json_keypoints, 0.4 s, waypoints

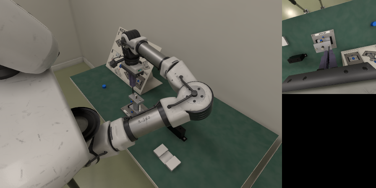R 552 223 177, 0 0 -100, -9 100 0, 4. Base. Camera 231 -327 669, 42 62 -66, 83 -55 1
{"arm": {"points": [551.8, 222.1, 297.4, 553.3, 210.3, 177.4, 551.1, 234.7, 177.5]}, "base": [0.0, 0.0, 0.000]}

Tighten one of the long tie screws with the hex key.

{"arm": {"points": [553.1, 222.5, 300.8, 554.3, 212.6, 180.8, 552.5, 233.0, 180.8]}, "base": [0.5, -0.5, 0.000]}
